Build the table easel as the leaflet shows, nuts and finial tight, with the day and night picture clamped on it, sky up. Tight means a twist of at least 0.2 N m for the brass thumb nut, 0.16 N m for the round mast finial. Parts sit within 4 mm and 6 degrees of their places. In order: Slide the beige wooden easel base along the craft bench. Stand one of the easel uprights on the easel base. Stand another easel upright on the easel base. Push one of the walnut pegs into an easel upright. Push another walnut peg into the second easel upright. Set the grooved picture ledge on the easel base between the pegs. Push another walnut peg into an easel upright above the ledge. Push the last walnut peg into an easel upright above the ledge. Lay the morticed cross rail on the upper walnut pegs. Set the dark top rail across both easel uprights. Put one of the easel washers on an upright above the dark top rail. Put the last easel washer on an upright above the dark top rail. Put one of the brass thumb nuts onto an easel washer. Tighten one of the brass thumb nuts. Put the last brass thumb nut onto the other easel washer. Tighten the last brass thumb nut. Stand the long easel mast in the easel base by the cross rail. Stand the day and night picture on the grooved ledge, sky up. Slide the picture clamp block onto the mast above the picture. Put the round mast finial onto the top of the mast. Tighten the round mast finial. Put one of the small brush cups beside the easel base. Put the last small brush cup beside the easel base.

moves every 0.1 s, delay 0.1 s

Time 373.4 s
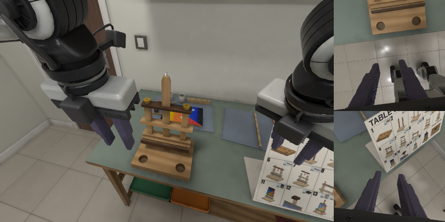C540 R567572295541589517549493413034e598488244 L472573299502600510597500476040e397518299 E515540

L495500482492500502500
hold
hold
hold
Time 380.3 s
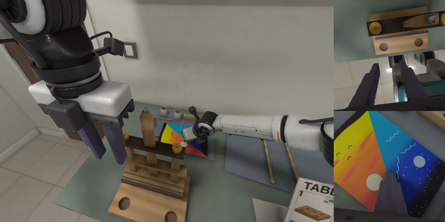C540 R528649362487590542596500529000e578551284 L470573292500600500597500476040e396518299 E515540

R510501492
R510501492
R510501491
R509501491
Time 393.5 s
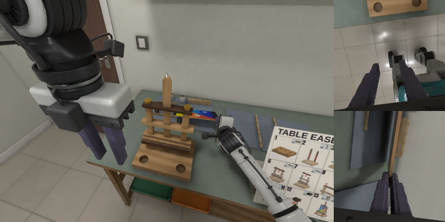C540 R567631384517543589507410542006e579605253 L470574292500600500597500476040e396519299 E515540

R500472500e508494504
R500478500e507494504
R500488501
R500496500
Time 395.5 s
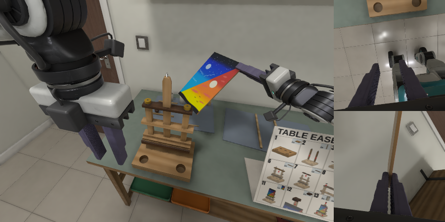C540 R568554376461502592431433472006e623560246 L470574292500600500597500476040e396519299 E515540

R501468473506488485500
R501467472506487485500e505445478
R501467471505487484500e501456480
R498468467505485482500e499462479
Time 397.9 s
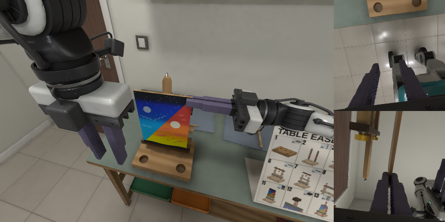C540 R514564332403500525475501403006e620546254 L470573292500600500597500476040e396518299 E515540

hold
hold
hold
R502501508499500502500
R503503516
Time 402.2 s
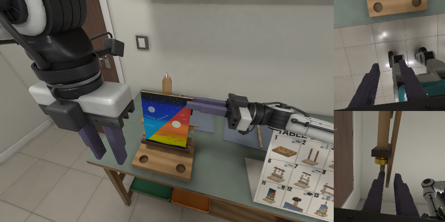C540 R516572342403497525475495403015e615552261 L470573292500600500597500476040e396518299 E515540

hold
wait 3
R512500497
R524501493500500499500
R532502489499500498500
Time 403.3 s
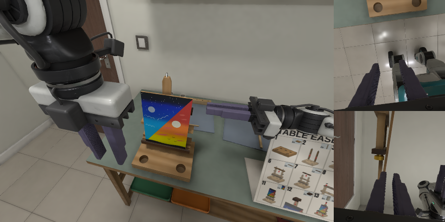C540 R532573333404509525474494404014e624545249 L470573292500600500597500476040e396518299 E515540

R526503447492499470500e512455453
R530503450491498469500e507466457
R536503454491499468500e503476464
R543503460491499466500e500480473
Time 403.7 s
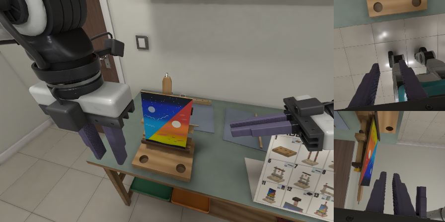C540 R544574311417551522472495404014e630527228 L470573292500600500597500476040e396518299 E515540

R549502464490499466500e498483483
R554501470490500466500e496484492
R558499474490500466500
R559497478490499467500
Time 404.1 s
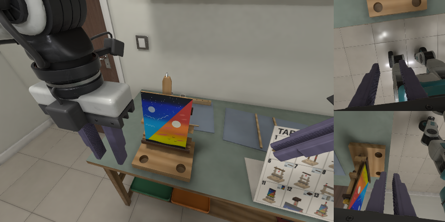C540 R565575295451586513469498405014e630520218 L470573292500600500597500476040e396518299 E515540

R556496482491499469500
R545496487493500475500
R531497491495500483500
R516498495497499491500
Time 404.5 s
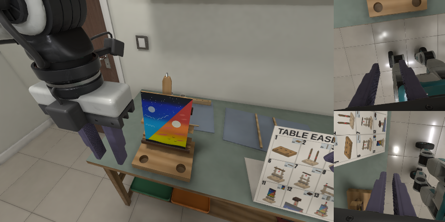C540 R588573287492600502469500405014e627513219 L470573292500600500597500476040e396518299 E515540

R506499499
hold
hold
hold
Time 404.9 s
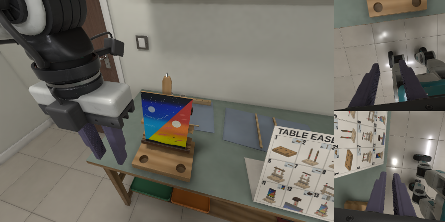C540 R592573286500600500469500405014e627512219 L470573292500600500597500476040e396518299 E515540

hold
R499501500
hold
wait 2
B504500500
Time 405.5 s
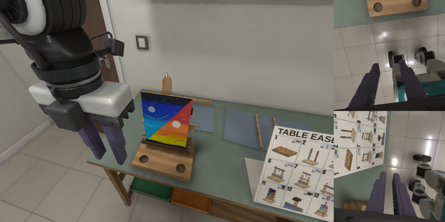C540 R592573286500600500469500405014e627512219 L470573292500600500597500476040e396518299 E515540

B514500500
B529500500
B542500500
B552500500
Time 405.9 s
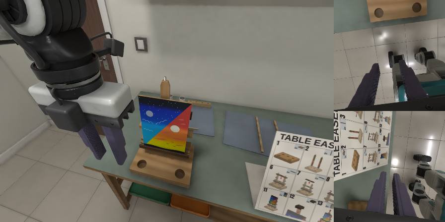C540 R592573286500600500469500405014e626512218 L470573292500600500597500476040e396518297 E515540

B557500500
B557500501
B553500501
R500500499 B544500500
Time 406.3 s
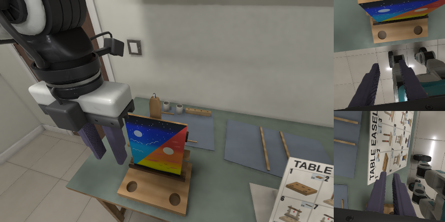C540 R592573286500600500469500405014e626512216 L470573292500600500597500476040e395518296 E515540

B532500500
B518500500
hold
hold
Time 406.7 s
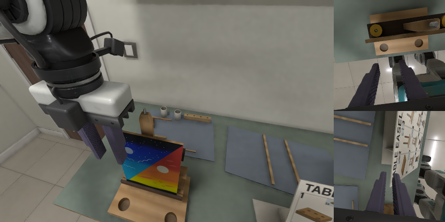C540 R592573285500600499470499405014e626512219 L470573292499600499597500476040e396518298 E515540

hold
hold
hold
hold
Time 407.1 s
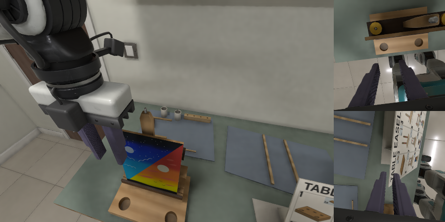C540 R592573286500600500469500405014e627512219 L470573292500600500597500476040e396518299 E515540

hold
L501484505501499500523
L503467512503499500500
L505454518505498499500
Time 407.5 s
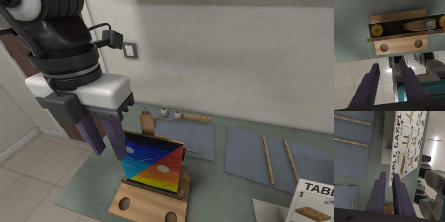C540 R592573286500600500469500405014e627512219 L470568294500600501597500477040e397517299 E515540

L505448524506497499500e511477495
L506451535508496499500e510469488
L507460546510496499500e510470486
L506481555511495499500e509486496
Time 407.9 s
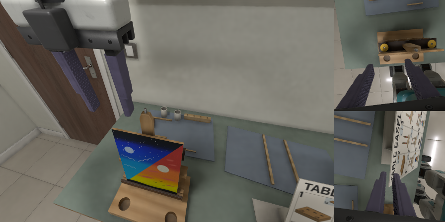C540 R592573286500600500469500405014e627512219 L473547307501599511598501482063e401507296 E515540

L505504561512495499500e507501506
L504522562511495499500
L503533558510496499500
L503540553510496499500
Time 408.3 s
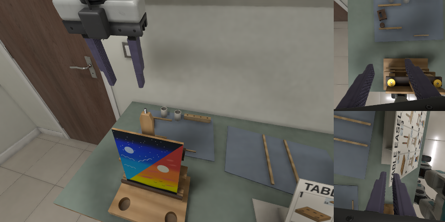C540 R592573286500600500469500405014e627512219 L475550332501597526599502489063e404506297 E515540

L503544549509496499500
L502548545508497499500
L501551542507498499500
L500553538506498499500
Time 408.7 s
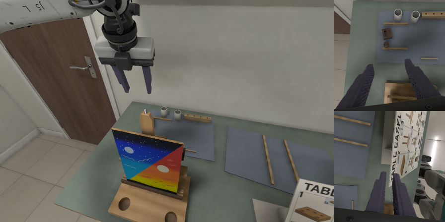C540 R592573286500600500469500405014e627512219 L476569353500593537600502495063e405515303 E515540

L500555534506498499500
L501557531505499499500
L500559529504499499500
L500559527504499499500
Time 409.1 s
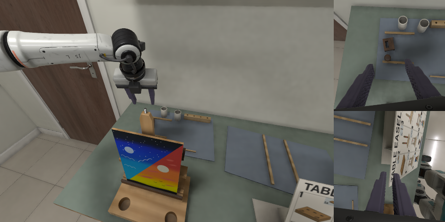C540 R592573286500600500469500405014e627512219 L476593368500590543600501498063e407525308 E515540

L500559527504499499500e512525510
L500560527504499500500
L500559526504499500500
L500556525503499499500
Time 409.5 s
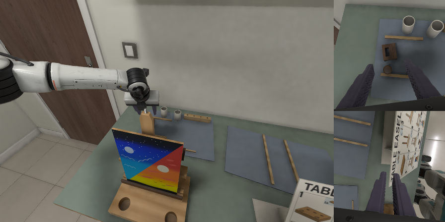C540 R592573286500600500469500405014e627512219 L476618380499588547600501500063e412537313 E515540

L500551524503499499500
L500541519
L500529513
L500515507
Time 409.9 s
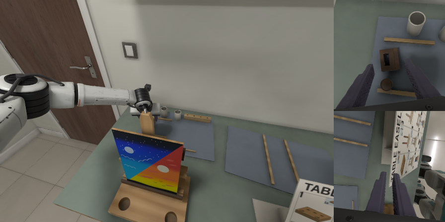C540 R592573286500600500469500405014e627512219 L475638390499587550600500502063e420549315 E515540

hold
hold
hold
hold
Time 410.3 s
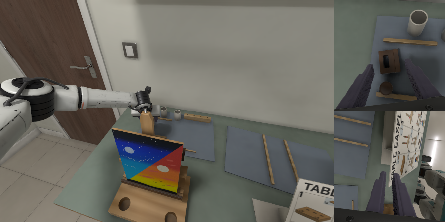C540 R592573286500600500469500405014e627512219 L475640391499587550600500501063e421551316 E515540

L500501500
L500505502
L500513505500501500500e506506501
L501518507500502500500e510508502
L500519508
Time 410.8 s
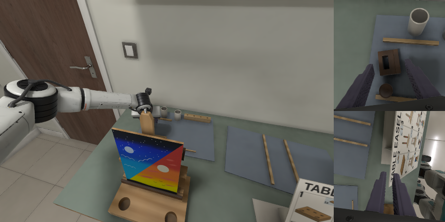C540 R592573286500600500469500405014e627512219 L475644392500587550600500500063e422552316 E515540

L500516509
L500514508
L500510506
hold
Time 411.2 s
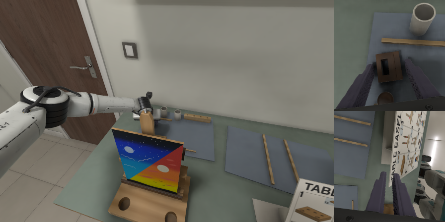C540 R592573286500600500469500405014e627512219 L476650396500587550600500500063e427557316 E515540

hold
L500499500500500500460
L500500500500500500460
L500500501500500500460
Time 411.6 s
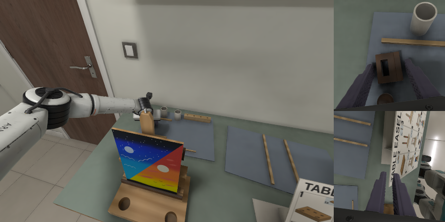C540 R592573286500600500469500405014e627512219 L475651396500587550600500500060e427558316 E515540

L500500500500500500460
L500500500500500500490
L500500500500500500490
L500500500500500500490
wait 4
L500491500
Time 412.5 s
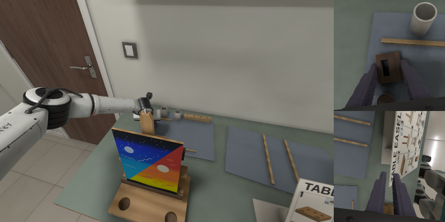C540 R592573286500600500469500405014e627512219 L475651396500587550600500500046e428558316 E515540

L500480500
L500472500
L500470500
L500473500
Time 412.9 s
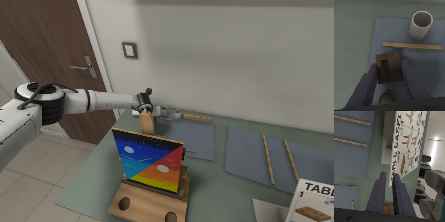C540 R592573286500600500469500405014e627512219 L475643396500587550600500500046e425554316 E515540

L500479500
L501488500
L500496500
hold
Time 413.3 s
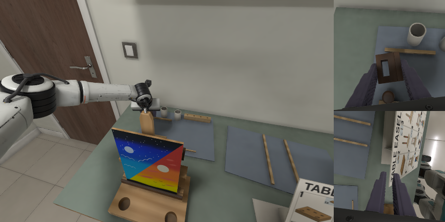C540 R592573286500600500469500405014e627512219 L476634396500587550600500500046e423549316 E515540

hold
B500500503
B500500511
B500500523
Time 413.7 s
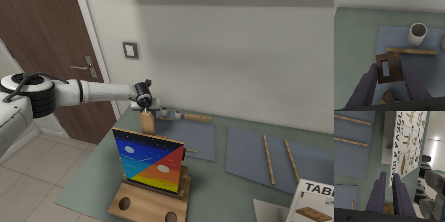C540 R592573286500600500469500405014e627512219 L475634396500587550600500500046e423549317 E515540

R499500501 B500500536
L498500500500500499500 B500500547
L498500500 B500500556
B500500563
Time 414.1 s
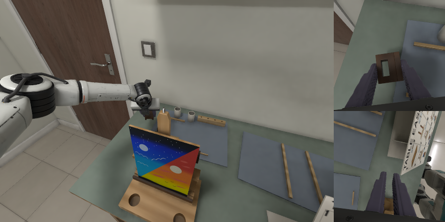C540 R592573286500600500470500405014e627512217 L475634396500587550600500500046e424549318 E515540

L500500500 B499500569
B500500574
R499500500 L499500500 B500500576
R499500501 B500500575
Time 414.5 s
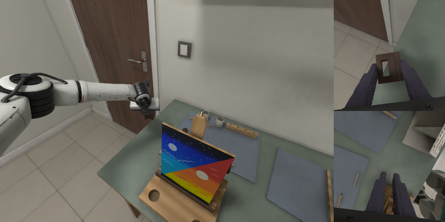C540 R592573286500600500469500405014e627512216 L475634396501587550600499500046e425549318 E515540

B500500573
B500500569
B500500563
B500500554
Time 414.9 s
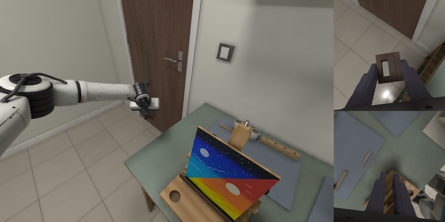C540 R592573286500600499469499405014e627512217 L475634396501587550600499500046e424549318 E515540

R501500499 L501500499 B500500545
B500500534
L501500500500500501500 B500500522
B500500510
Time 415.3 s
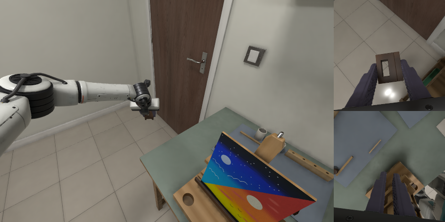C540 R592573286500600499469500405014e627512219 L475634396501587550600499499046e423549316 E515540

R501500499 L502500500
hold
hold
hold
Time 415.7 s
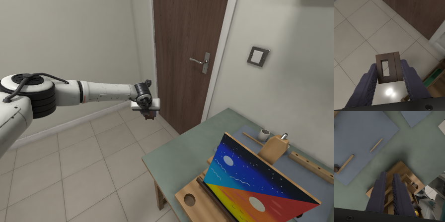C540 R592573286500600500469500405014e627512219 L476634396500587550600500499046e422549316 E515540

L508489491500507500500
L516477480500514500500
L523467471500520500500
L527462465499524500500
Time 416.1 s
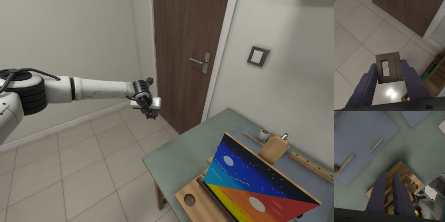C540 R592573286500600500470500405014e627512219 L480628390507586550599500485046e419546315 E515540

L529459463499526500500
L530459462499527500500
L530459461499527500500e488480493
L530458461499526500500e492480494
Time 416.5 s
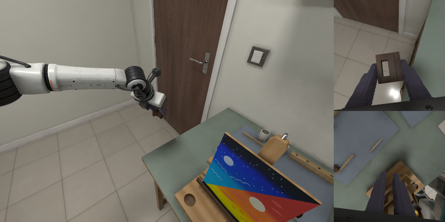C540 R592573286500600500469500405014e627512219 L493610374526586543586501448046e411538312 E515540

L530458461499526500500e496484496
L529459460499527500500e499486497
L529460459499528500500
L530461458499528500500
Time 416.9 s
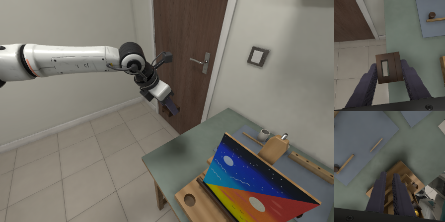C540 R592573286500600500469500405014e627512219 L506592357540587530559501419046e408530310 E515540

L530461457500528500500
L530462457500528500500
L530464456499529500500
L530466456499529499500
